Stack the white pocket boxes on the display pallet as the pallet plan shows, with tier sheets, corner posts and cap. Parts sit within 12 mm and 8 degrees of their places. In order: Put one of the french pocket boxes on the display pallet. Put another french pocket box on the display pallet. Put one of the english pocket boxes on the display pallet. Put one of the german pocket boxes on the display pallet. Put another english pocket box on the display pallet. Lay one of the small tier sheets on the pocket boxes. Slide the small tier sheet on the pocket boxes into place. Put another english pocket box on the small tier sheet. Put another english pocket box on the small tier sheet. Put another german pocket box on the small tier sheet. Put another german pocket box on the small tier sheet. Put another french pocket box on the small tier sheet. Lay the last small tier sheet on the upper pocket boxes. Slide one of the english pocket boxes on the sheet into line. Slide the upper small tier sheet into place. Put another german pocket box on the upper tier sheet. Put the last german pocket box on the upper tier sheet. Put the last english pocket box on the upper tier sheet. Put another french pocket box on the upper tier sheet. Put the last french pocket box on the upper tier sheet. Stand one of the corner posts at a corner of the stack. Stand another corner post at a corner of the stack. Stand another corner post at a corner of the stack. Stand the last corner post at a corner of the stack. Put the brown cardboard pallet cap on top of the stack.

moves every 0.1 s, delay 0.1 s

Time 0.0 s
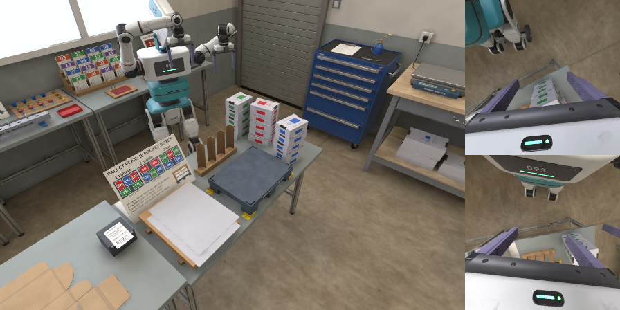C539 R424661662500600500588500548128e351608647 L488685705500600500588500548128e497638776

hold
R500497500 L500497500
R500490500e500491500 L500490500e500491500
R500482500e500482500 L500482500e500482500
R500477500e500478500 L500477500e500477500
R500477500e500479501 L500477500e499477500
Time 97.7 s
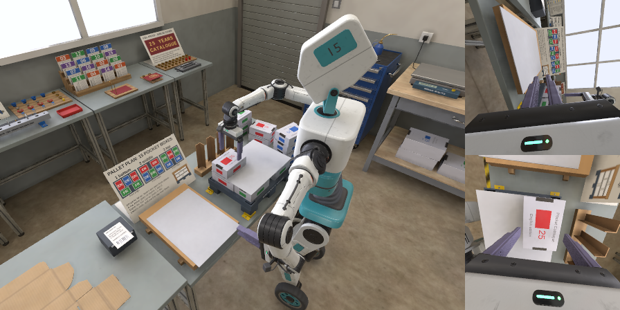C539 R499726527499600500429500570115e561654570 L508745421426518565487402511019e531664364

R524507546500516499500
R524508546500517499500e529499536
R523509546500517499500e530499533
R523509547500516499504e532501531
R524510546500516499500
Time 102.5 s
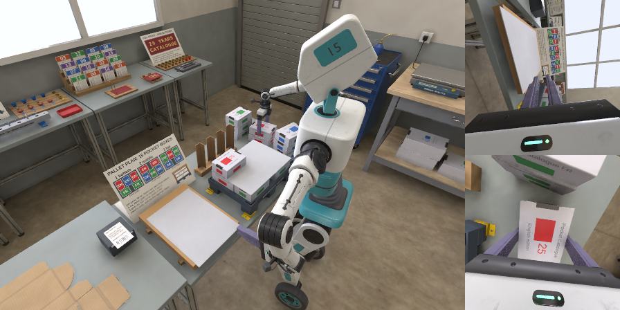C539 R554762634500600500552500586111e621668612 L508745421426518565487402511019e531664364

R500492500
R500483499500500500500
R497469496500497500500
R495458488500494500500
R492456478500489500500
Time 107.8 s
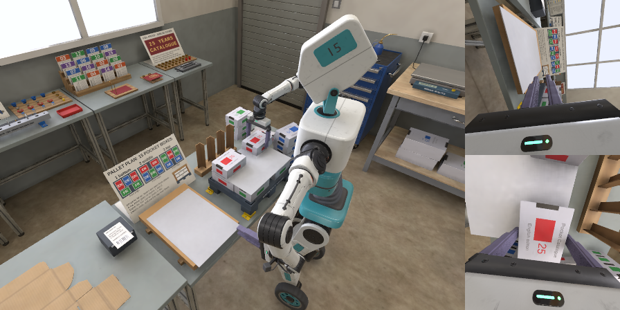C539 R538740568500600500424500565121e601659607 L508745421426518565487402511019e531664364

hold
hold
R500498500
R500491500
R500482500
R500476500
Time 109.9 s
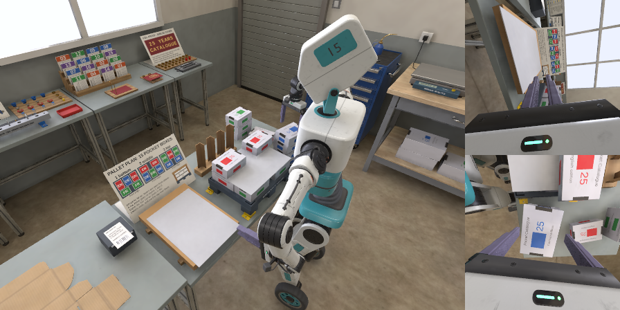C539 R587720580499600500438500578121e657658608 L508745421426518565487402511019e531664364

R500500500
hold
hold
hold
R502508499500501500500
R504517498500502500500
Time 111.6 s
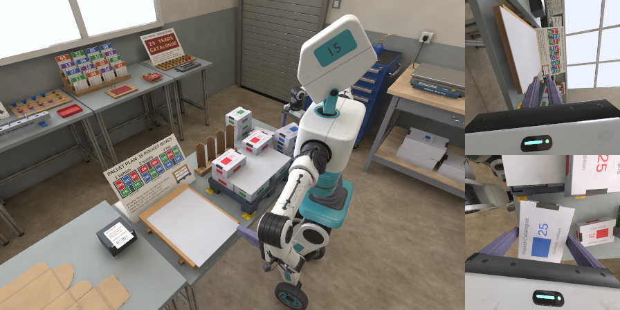C539 R589734580500600500440500580124e659661608 L508745421426518565487402511019e531664364

R500500500500500500460
R500500500500500500490
R500500500500500500490
R500500500500500500490
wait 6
R500492500
R499484499
R493474493500503500500
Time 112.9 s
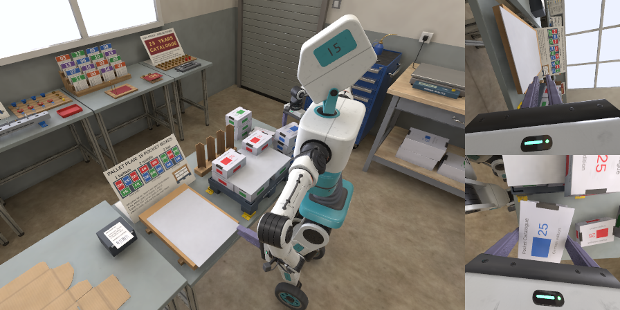C539 R589732580500600500440500580111e659661608 L508745421426518565487402511019e531664364

R485467485500507500500e474486507
R473472475501512500500
R465483467501517500500
R463491462500518500500
R463493461499518501500
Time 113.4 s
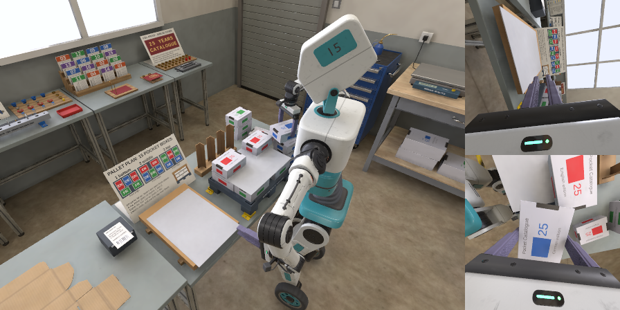C539 R577720567501600501458500591111e640653612 L508745421426518565487402511019e531664364

R464495461499518501500e439484493
R464496460499518501500
R464496460500519501500
R465495460500519501500
R466496460500518501500
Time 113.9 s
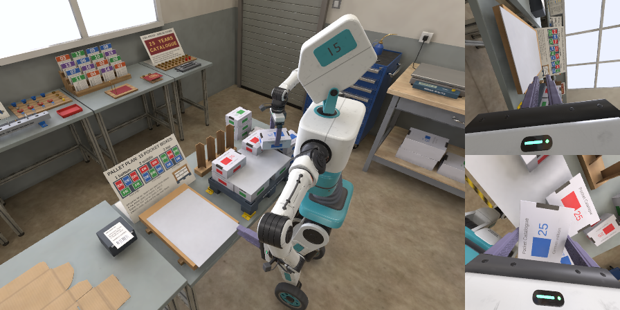C539 R557719546501600500493500600111e605646607 L508745421426518565487402511019e531664364

R467496459499518501500
R467495458499518501500
R467495458500518501500e460491464
R468496458500519501500e463492461
R469496457500519501500e467495460
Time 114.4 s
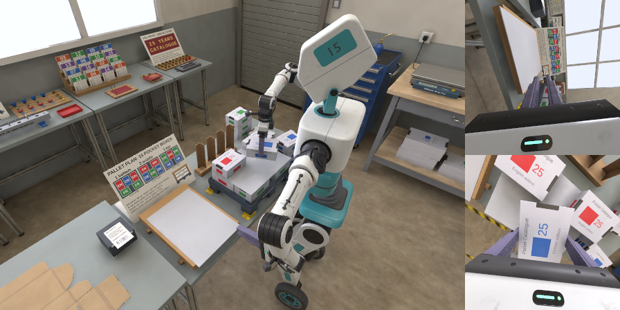C539 R541717526501600500524499597111e578642590 L508745421426518565487402511019e531664364

R469495456499518501500e471497459
R470495457499518501500e475498459
R472498460499518501500e478500459
R475504464500517501500e482503462
R481515474500512501500e487508471
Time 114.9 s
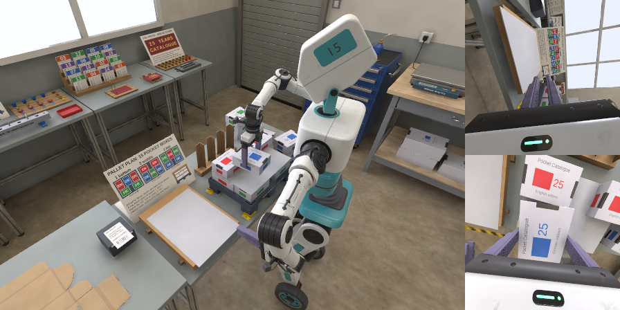C539 R523717500501600500559499581111e562641566 L508745421426518565487402511019e531664364

R488525484500506501500
R494531494
R498533499499500501500
R499529501
R500522501
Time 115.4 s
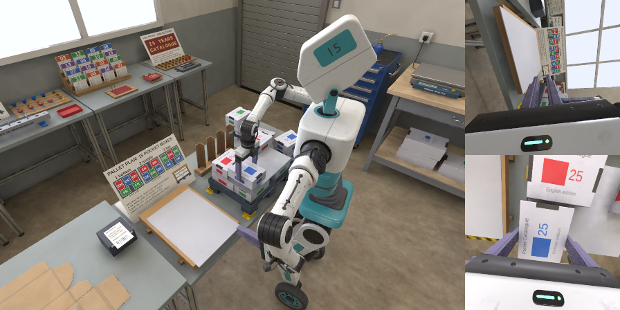C539 R519733494500600500566500575111e557649557 L508745421426518565487402511019e531664364

R500514501
R500509500
R500504500
hold
hold
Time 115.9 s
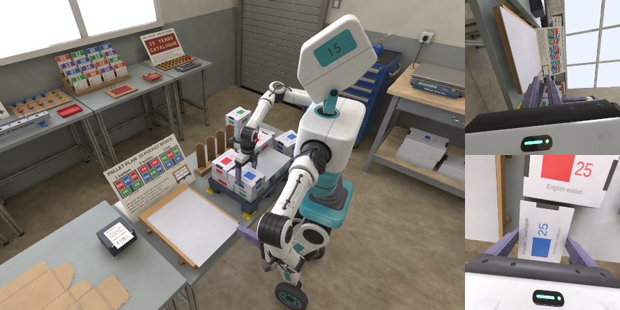C539 R519740494500600500566500575111e556653556 L508745421426518565487402511019e531664364

hold
R501500500500500500510
R501500500500500500504
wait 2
R500501501
hold
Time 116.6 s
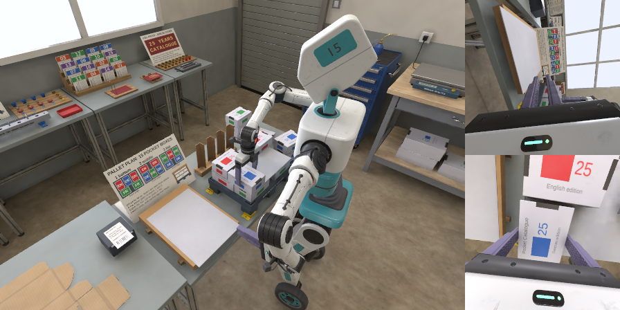C539 R519740494500600500566500575115e556653556 L508745421426518565487402511019e531664364

R500499500
R500491500
R500482500
R500477500
R501474502500499500500
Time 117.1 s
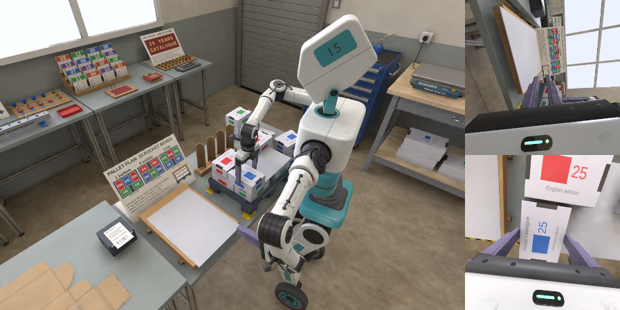C539 R519735494500600500566500575115e556651557 L508745421426518565487402511019e531664364

R506475509500496500500
R512477518500493500500
R519488530500488500500
R525498539500484499503
R528503543500482499500
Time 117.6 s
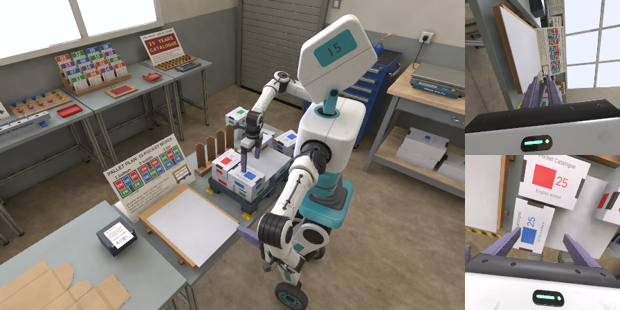C539 R526725504499600500554501584115e561644566 L508745421426517565487402511019e531664364

R529503543501482499500
R530503542501482499500
R530503541500482499500
R531503541500482499500
R531503541501482499500
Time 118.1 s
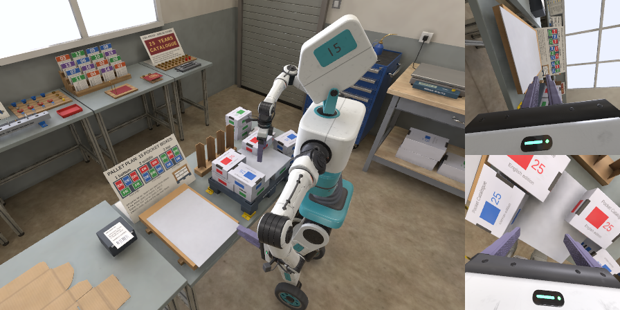C539 R542726527500600499522501597118e577645589 L508745421426517565487402511019e531664364

R531503540501482499500e541501530
R532503539501482499503e545501528
R533503539501482500500e550504526
R533503539500482499500e554507523
R533505538500482499500e556509518
